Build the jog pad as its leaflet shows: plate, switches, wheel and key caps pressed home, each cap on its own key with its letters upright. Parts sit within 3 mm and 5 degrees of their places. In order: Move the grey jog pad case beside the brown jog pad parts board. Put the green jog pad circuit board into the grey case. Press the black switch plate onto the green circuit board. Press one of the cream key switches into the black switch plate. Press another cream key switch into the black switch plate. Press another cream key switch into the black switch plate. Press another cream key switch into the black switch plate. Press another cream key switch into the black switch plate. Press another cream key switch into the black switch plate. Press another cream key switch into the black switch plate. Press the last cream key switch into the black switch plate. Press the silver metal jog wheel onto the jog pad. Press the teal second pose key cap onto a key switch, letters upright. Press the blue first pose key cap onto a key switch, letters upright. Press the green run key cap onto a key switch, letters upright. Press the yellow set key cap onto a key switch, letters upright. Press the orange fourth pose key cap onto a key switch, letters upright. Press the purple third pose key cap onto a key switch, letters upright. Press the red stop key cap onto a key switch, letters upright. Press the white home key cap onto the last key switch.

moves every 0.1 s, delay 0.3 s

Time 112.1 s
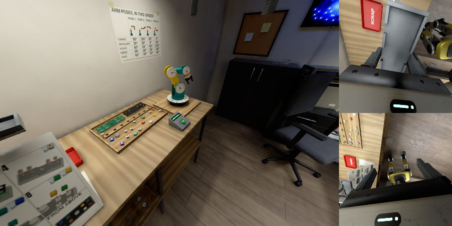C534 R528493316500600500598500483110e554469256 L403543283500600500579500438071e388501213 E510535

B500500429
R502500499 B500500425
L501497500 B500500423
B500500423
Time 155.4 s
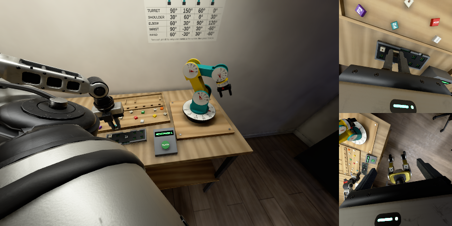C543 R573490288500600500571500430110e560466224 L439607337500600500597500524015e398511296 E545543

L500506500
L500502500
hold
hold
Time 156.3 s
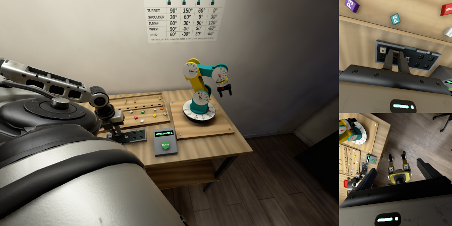C543 R573490288500600500571500430110e560466223 L439614334500600500598500519014e398511298 E545543

L500505500
L500507500
L500507500
L500509500
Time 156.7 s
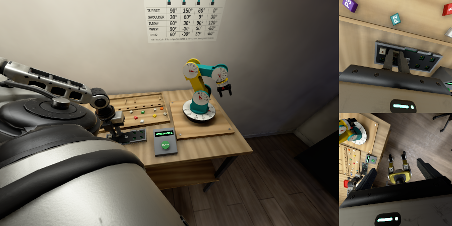C543 R573490288500600500571500430110e560466224 L439615334500600500598500519014e398512299 E545543

L500510500
L500511500
L500510500
L500504500
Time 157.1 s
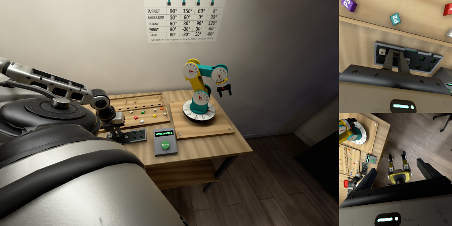C542 R573490288500600500571500430110e560466224 L439616335500600501598500519015e398512300 E545543

L500499500
L500498500
L500497500
hold
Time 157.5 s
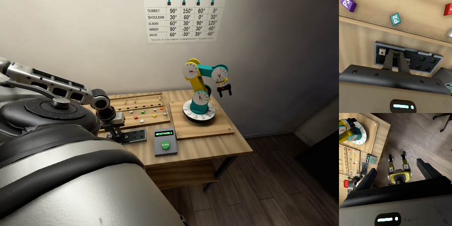C543 R573490287500600500571500430110e560466223 L439616334500600500598500519014e399512299 E545543

hold
hold
L500500500
hold
hold
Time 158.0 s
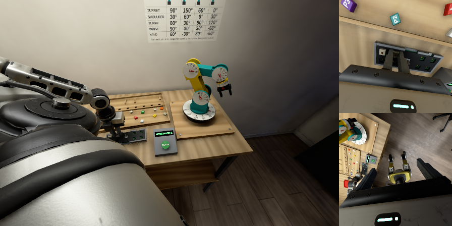C543 R573490288500600500571500430110e560466223 L439616334500600500598500519014e399512299 E545543

hold
L500500500
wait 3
L500500500500500500510
L500500500500500500507
hold
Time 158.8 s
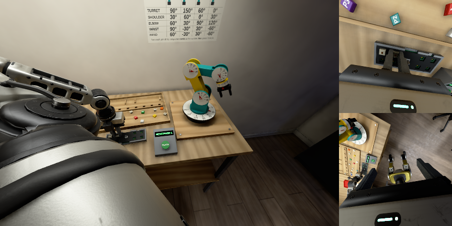C543 R573490288500600500571500430110e560466223 L439616334500600500598500519014e399512300 E545543

L500495500
L500488500
L502481502
L505477505500500500504
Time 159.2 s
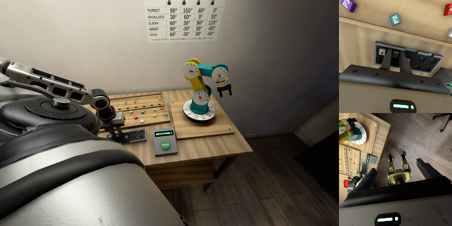C543 R573490288500600500571500430110e560466223 L439616334500600500598500519021e399512300 E545543

L512481513500501500500
L519489523500502500500
L528496535500503500500
L536500543500504500500
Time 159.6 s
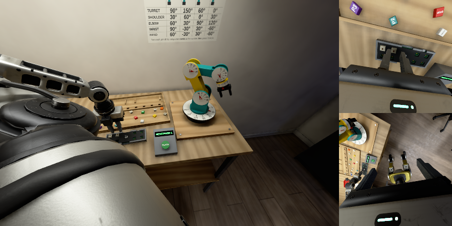C543 R573490288500600500571500430110e560466224 L441607337500600501598500518025e398510297 E545543

L540501547500504500500
L542500548500504500500
L542500549500505500500
L541500549500505500500
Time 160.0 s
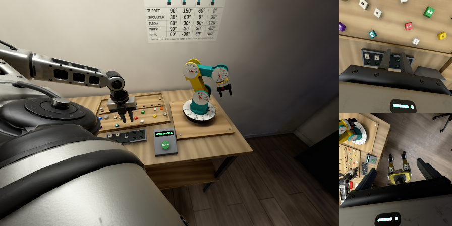C543 R573490288500600500571500430110e560466223 L455606354500600500599500513025e404520313 E545543

L538501545501504500500
L533502539501503500500
L525505530501503500500
L516508520e520508512
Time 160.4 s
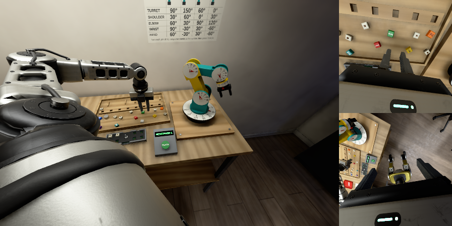C543 R573490288500600500571500430110e560466223 L472606374500600499600500507025e418535329 E545543

L508507511e511503506
hold
hold
hold
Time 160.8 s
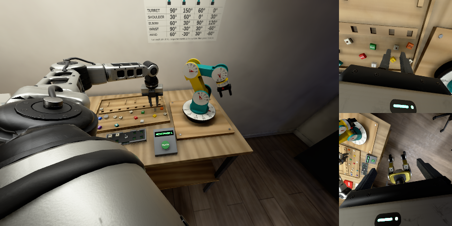C543 R573490288500600500571500430110e560466223 L480608383500600500600500504025e427541335 E545543

hold
L500501500
L499505500
L499510499500501500500
L500513500
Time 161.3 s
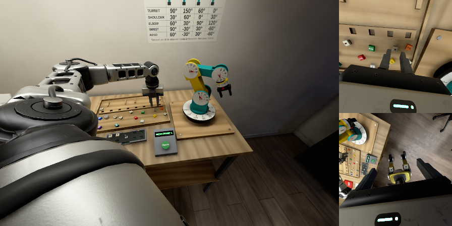C543 R573490288500600500571500430110e560466223 L480609383500600500600500504025e428541336 E545543

L500514500
L500513500
L500511500
L500507500
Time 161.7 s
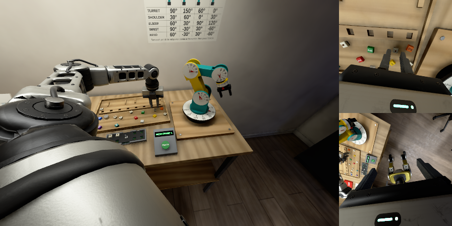C543 R573490288500600500571500430110e560466223 L480612383500600500600500503025e428542336 E545543

L500504500
hold
hold
L500500500500500500483
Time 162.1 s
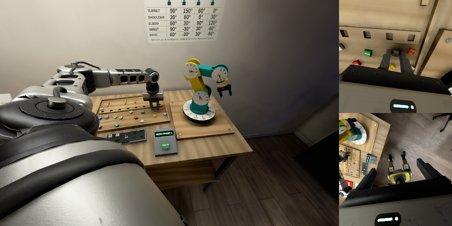C543 R573490288500600500571500430110e560466223 L480617383500600500600500503025e429543336 E545543

hold
hold
hold
hold
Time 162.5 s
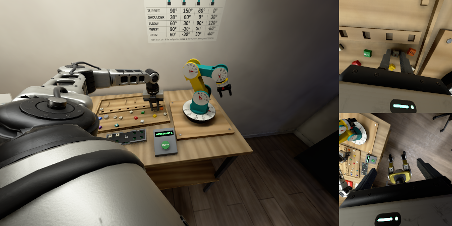C543 R573490288500600500571500430110e560466223 L480617383500600500600500503015e429544336 E545543

hold
L500494500
L500486499
L498477496
L495473490500499500500
L489479478500497500500
L484489466500496500500
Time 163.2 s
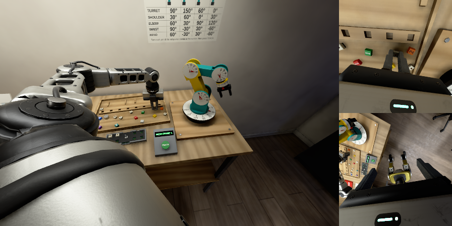C543 R573490288500600500571500430110e560466223 L480614383500600500600500503014e427542335 E545543

L478497454499495500500
L474499446499495500500
L472500442499494500500
L472500443499494500500e473471466
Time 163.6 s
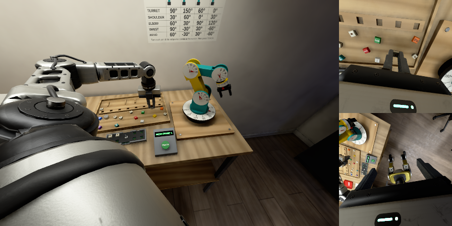C543 R573490288500600500571500430110e560466223 L476606375500600501600500507014e420537331 E545543

L476501450499495500500e478477468
L481503460499496500500
L487510473499497500500
L493516485
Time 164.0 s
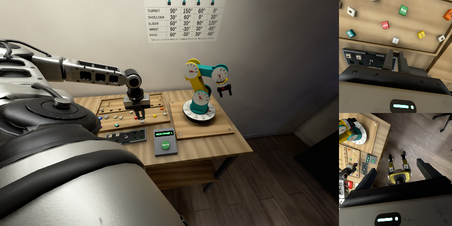C543 R573490288500600500571500430110e560466223 L464606351499600501599500515014e407524318 E545543

L497517494
L499513498
L500507500
hold
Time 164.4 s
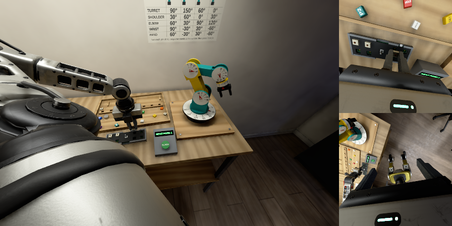C543 R573490288500600500571500430110e560466224 L458610338500600500598500519014e403519311 E545543

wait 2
L500501501
L500503501
L500504501
L500504500
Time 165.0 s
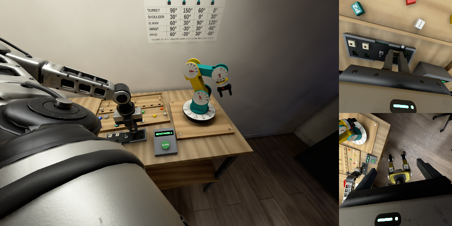C543 R573490288500600500571500430110e560466224 L458613338500600500598500519014e404519312 E545543

L500504500
L500505500
L500506500
L500507500
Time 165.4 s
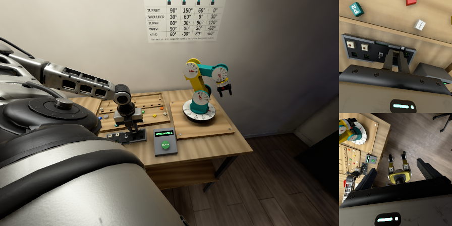C543 R573490288500600500571500430110e560466223 L458615338500600500598500519014e404520313 E545543

L500509500
L500511500
hold
hold
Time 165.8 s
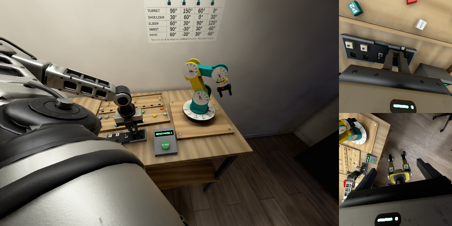C543 R573490288500600500571500430110e560466224 L458616339500600500598500519014e404520314 E545543

L500504501
L500498501
L500497501
L500497500
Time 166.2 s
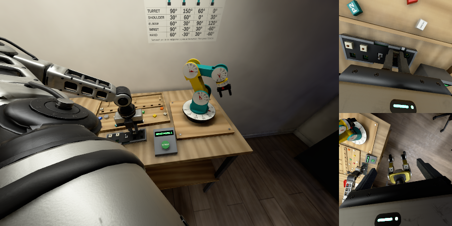C542 R573490288500600500571500430110e560466224 L458616339499600500598501519014e404520314 E545543

hold
L500497500500500500500
L500498500
L500500500
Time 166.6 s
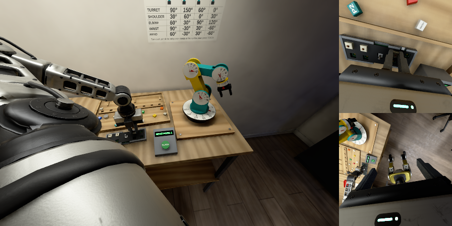C543 R573490287500600500571500430110e560466223 L458616338500600500598500520014e404520313 E545543

hold
hold
hold
L500499499500500500510
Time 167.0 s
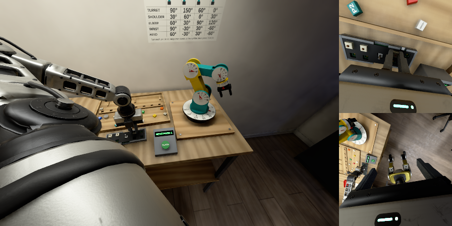C543 R573490288500600500571500430110e560466223 L458616338500600500598500520014e404520313 E545543

L500499499500500500507
L500499500
L500494500
L499486501
L498479504500499500500
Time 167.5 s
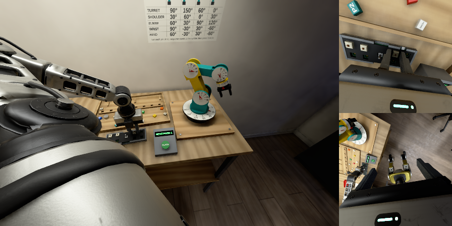C543 R573490288500600500571500430110e560466224 L458616338500600500598500520022e404520313 E545543

L496477511500497500504
L492484524500494500500
L487493538500491500500
L482499551500488500500
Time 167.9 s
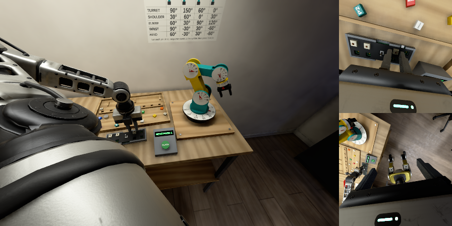C543 R573490288500600500571500430110e560466224 L458610339500600500598500520021e403518311 E545543

L479500559500486500500
L479501558500486500500
L482502552501487500500
L487505538501490500500
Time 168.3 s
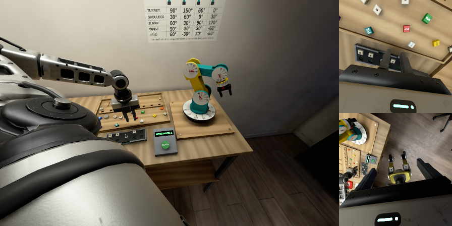C543 R573490288500600500571500430110e560466223 L451606357500600500594500535025e405520314 E545543

L491508524501494500500
L495507512
hold
L500501501500500501500
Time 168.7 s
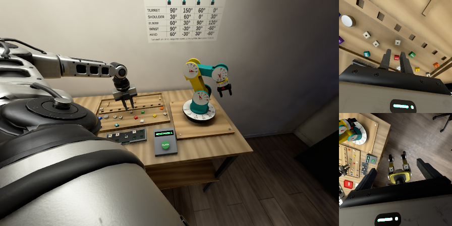C543 R573490288500600500571500430110e560466223 L445607376501600500587500550025e409526320 E545543

hold
hold
L500505499
L500510499
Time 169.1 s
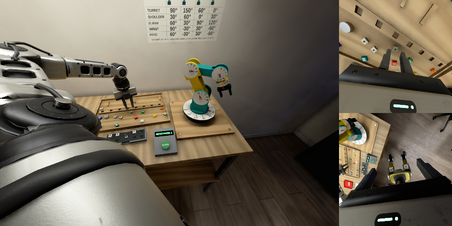C543 R573490288500600500571500430110e560466224 L444609378500600500586500551025e409527321 E545543

L500514500
L500515501
L500513500
L500510500
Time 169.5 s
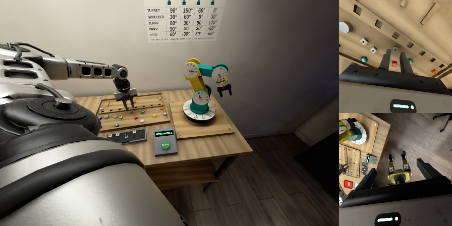C543 R573490288500600500571500430110e560466224 L444611378500600500586500551025e410527322 E545543

L500507500
L500504500
hold
hold
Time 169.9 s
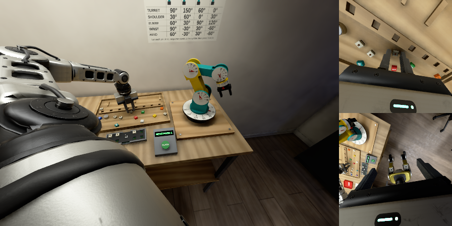C543 R573490288500600500571500430110e560466223 L444616378500600500586500551025e411529323 E545543

L500500500500500500483
hold
hold
hold
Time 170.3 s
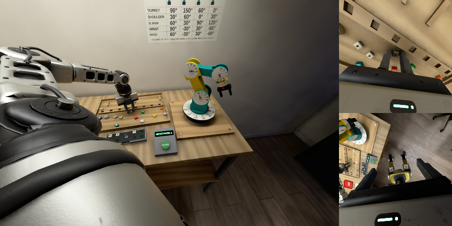C543 R573490288500600500571500430110e560466224 L444617378500600500586500551023e411529323 E545543

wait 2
L501494500
L501487499
L502479497
L504474492500502500500
L511479482500505500500
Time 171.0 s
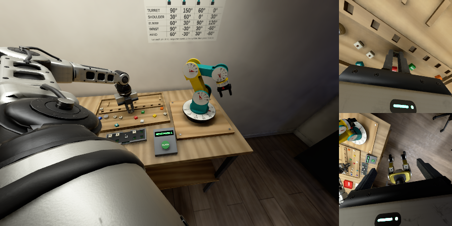C543 R573490288500600500571500430110e560466223 L444616378500600500586500551014e411528322 E545543

L516488471500507500500e491491488
L523495460500510500500e491494488
L528498452500512500500
L531500449499513500500
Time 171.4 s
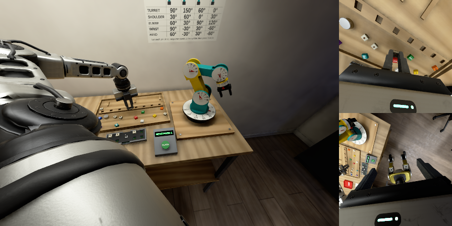C543 R573490288500600500571500430110e560466224 L446607374500600500588500548014e408525319 E545543

L529501450499513500500
L525502458499511499500
L519504467499508499500
L513510479499505500500
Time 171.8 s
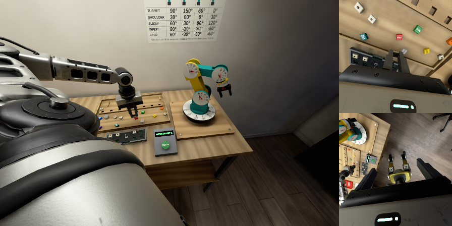C543 R573490288500600500571500430110e560466223 L459606353499600501595501531014e405522315 E545543

L507516488500503500500
L503516495
L500512499
hold
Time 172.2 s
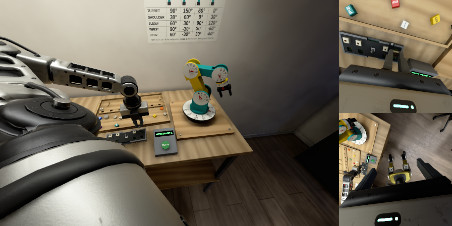C543 R573490288500600500571500430110e560466223 L466608341500600500598500521014e406523316 E545543

L500502500
hold
hold
L500501501
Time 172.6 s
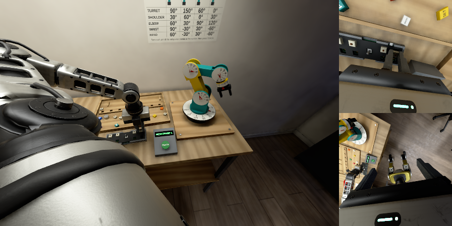C543 R573490288500600500571500430110e560466223 L467613340500600500598500520014e407524318 E545543

L500503501
L500504501
L500504501
L500504501
L500505500
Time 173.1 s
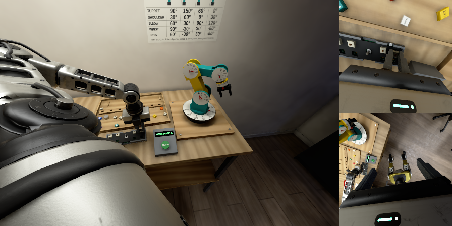C543 R573490288500600500571500430110e560466223 L467614340500600500598500520014e407524318 E545543

L500506500
L500506500
L500509500
L500511500
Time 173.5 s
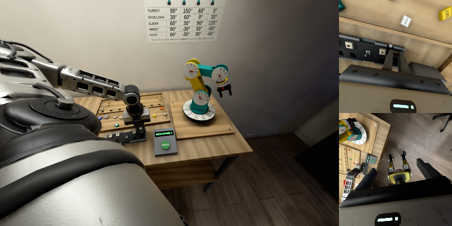C543 R573490288500600500571500430110e560466223 L467616340500600501598500520014e408525319 E545543

hold
hold
L500504500
L500499500
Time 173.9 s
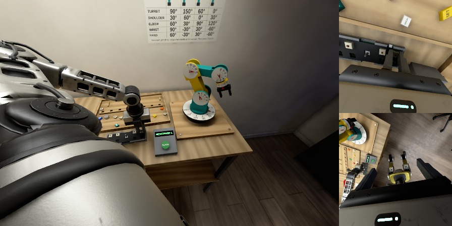C542 R573491288500600500571500430110e560466224 L467616341500600501598500520015e408525320 E545543

L500498500
hold
hold
L500500500
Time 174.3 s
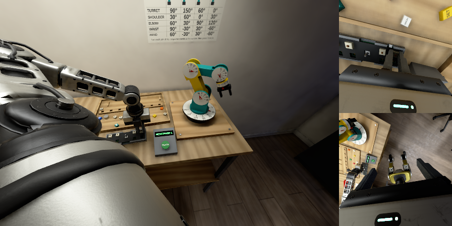C543 R573490288500600500571500430110e560466223 L467616340500600500598500520014e408525319 E545543

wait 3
L500500499500500500510
L500500499500500500507
hold
hold
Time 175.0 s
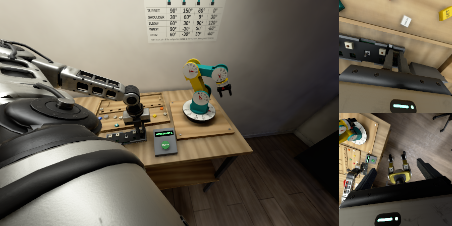C543 R573490288500600500571500430110e560466223 L467616340500600501598500520014e408525319 E545543

L500497501
L500492501
L499485501
L497479502500501500500
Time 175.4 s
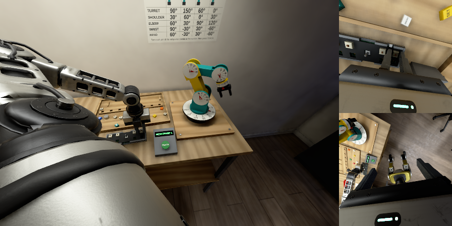C543 R573490288500600500571500430110e560466223 L467616340500600501598500520021e408525319 E545543

L492479506500503500504
L484486512500506500500
L474494519499509500500
L465498527499512500500
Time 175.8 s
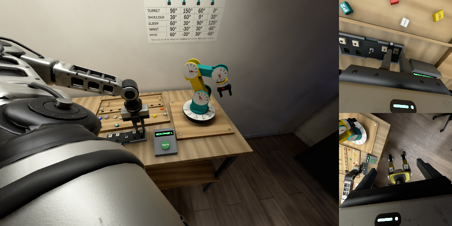C543 R573490288500600500571500430110e560466223 L465608341500600501598500518026e405521315 E545543

L458500532500514500500
L454500534500515500500e495497491
L456501532500515500500e496501494
L462502528500514500500
